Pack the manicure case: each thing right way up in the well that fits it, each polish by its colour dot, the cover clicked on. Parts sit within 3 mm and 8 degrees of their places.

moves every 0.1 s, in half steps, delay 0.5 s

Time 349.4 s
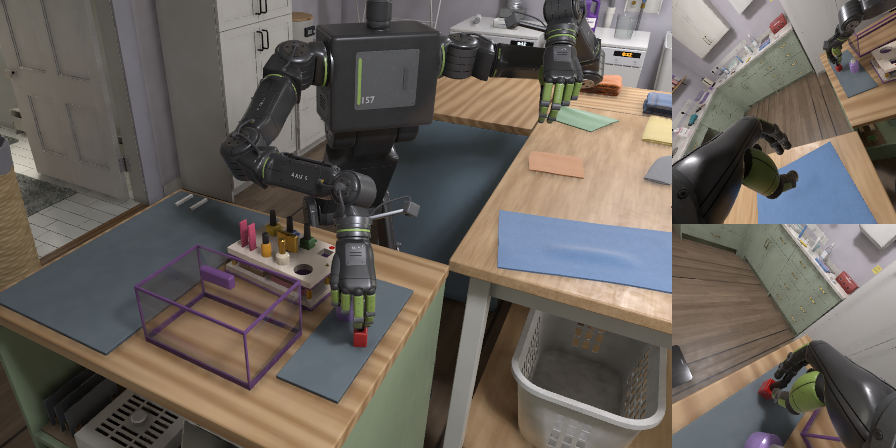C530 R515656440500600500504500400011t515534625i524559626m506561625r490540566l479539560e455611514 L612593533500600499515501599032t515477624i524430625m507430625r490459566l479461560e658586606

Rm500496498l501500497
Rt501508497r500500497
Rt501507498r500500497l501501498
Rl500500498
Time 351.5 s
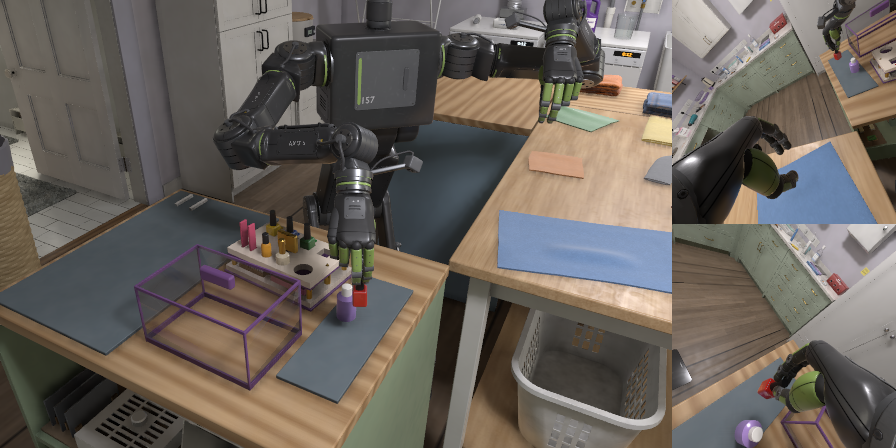C530 R514635445500600499499499400005t515537624i524555625m506558625r490543556l478542551e453604513 L612593533500600499515501599032t515477624i524430625m507430625r490459566l479461560e658586606

R480504574502520501500
R479504571502518501500e483504510
R475504567502518501500e477488508
R470502568502520501500e472476506
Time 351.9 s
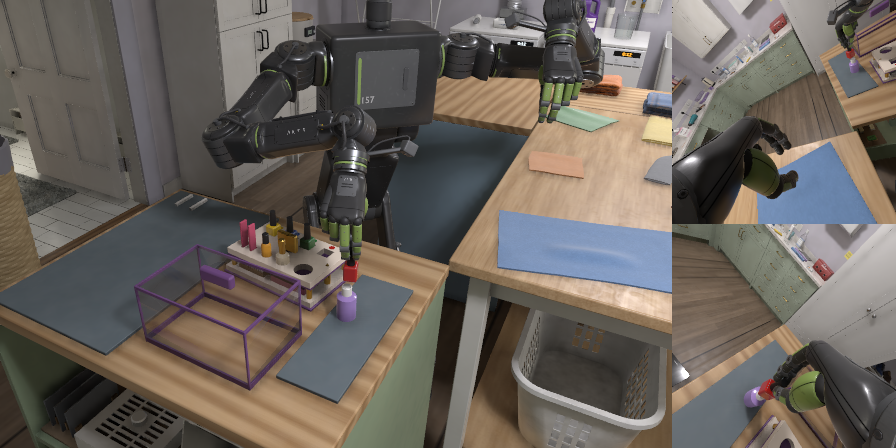C530 R510634460500600499484499401005t515537624i524555626m506558625r490543556l478542551e446605515 L612593533500600499515501599032t515477624i524430625m507430625r490459566l479461560e658586606

R472504564502518501500e474472505
R476504559502516501500e480472502
R479508550502516501500e484478502
R483512541502512501500e488482502
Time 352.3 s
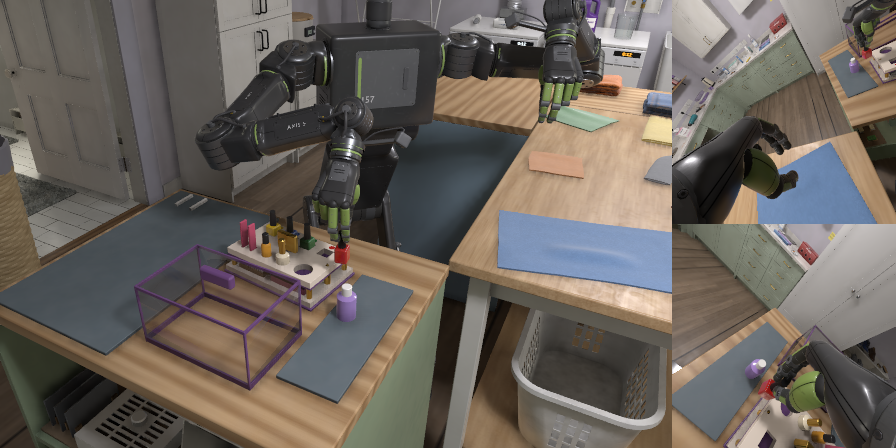C530 R505635476500600499470499405005t515537624i524555626m506558625r490543556l478542551e442607518 L612593533500600499515501599032t515477624i524430625m507430625r490459566l479461560e658586606

R489518526503508499500e490486503
R492522514e493494501
R495518507500500500500e496496500
R497512501e498496499
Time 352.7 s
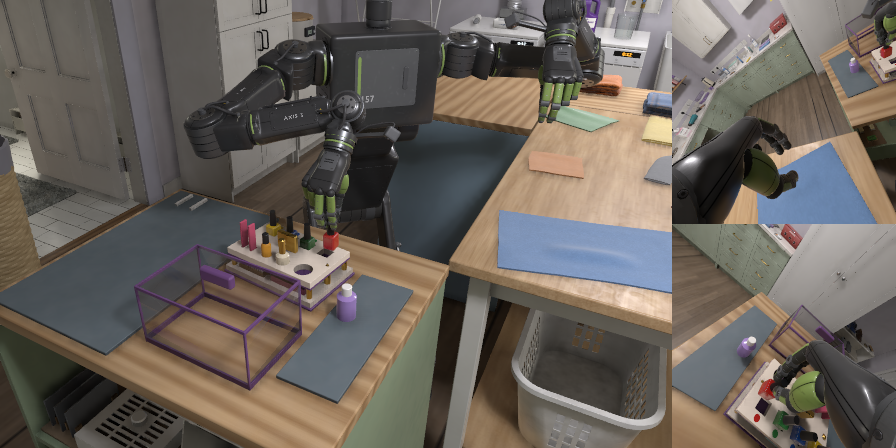C530 R500636489500600499458499409005t515537624i524555626m506558625r490543556l478542551e436601519 L612593533500600499515501599032t515477624i524430625m507430625r490459566l479461560e658586606

R498504499500500500500e500494500
hold
hold
hold
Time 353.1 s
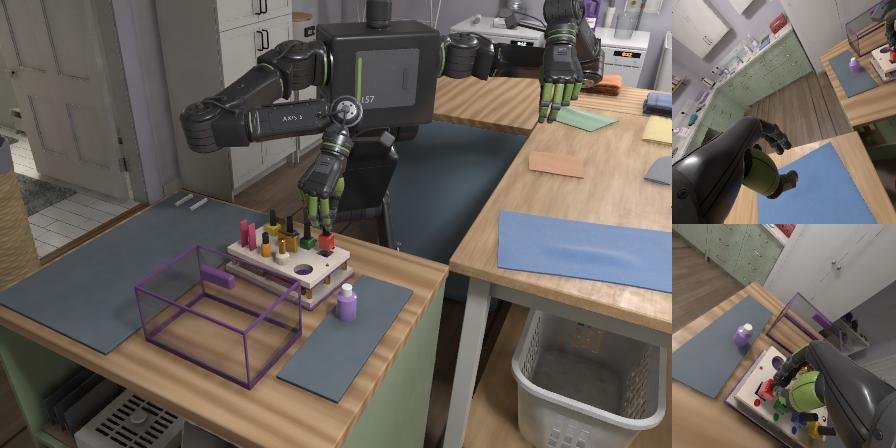C530 R498640494500600500453500412005t515537624i524555626m506558625r490543556l478542551e434599520 L612593533500600499515501599032t515477624i524430625m507430625r490459566l479461560e658586606

hold
hold
R499498502498502499500
R499500502498506499500e507492494
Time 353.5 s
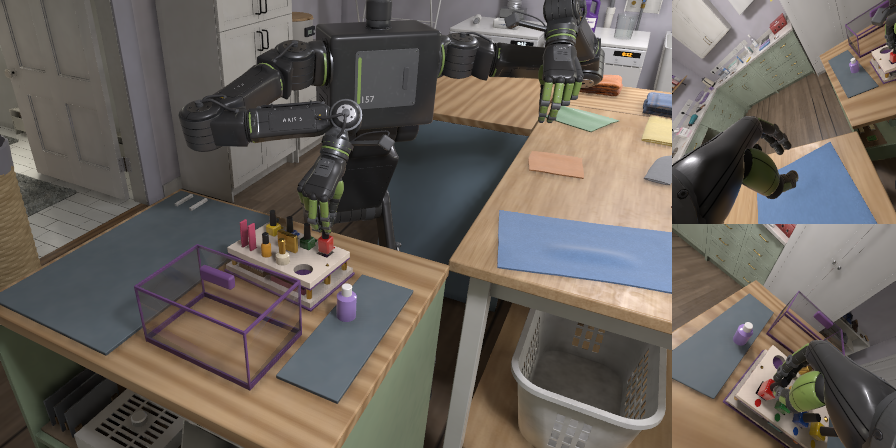C530 R498641493500600500453500412005t515537624i524555626m506558625r490543556l478542551e433598520 L612593533500600499515501599032t515477624i524430625m507430625r490459566l479461560e658586606

R499502502499508502500e507488492
R499500502499506502500e507488494
Re502488496
hold
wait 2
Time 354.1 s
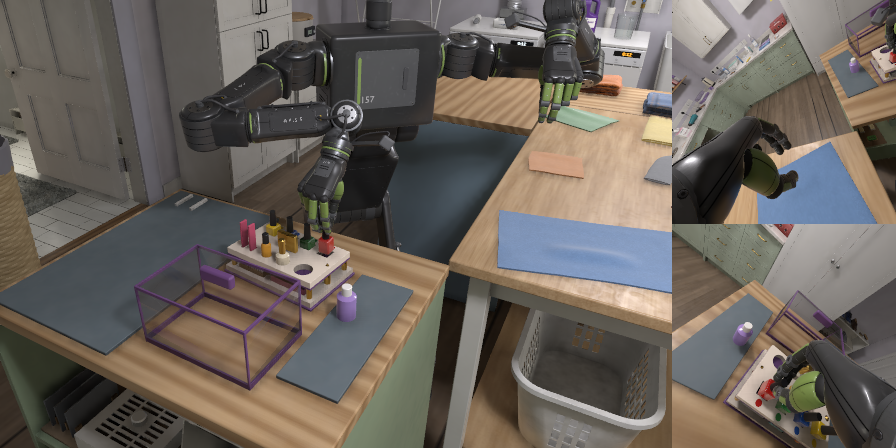C530 R498642493500600500451500413005t515537624i524555626m506558625r490543556l478542551e434597519 L612593533500600499515501599032t515477624i524430625m507430625r490459566l479461560e658586606

Rt502509497m499494497
hold
hold
hold
